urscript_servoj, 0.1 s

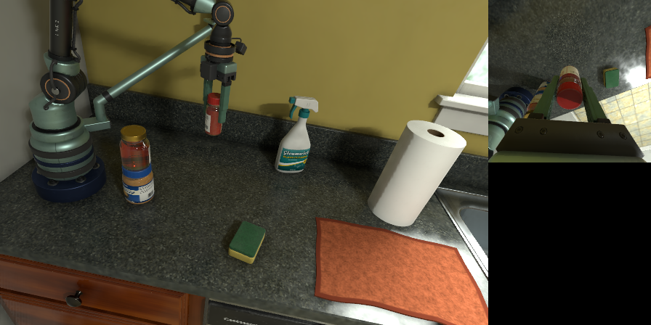R joints -57 6 101 73 134, 210 323 254, 0 0 -100, 98 22 0, 42. Camera 764 -53 583, -61 55 -57, 60 79 13
servoj([-0.9940, 0.0977, 1.7623, 1.2817, 2.3439])
rq_move(121)

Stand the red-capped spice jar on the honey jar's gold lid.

servoj([-0.9766, -0.0216, 1.8181, 1.3503, 2.3270])
rq_move(138)
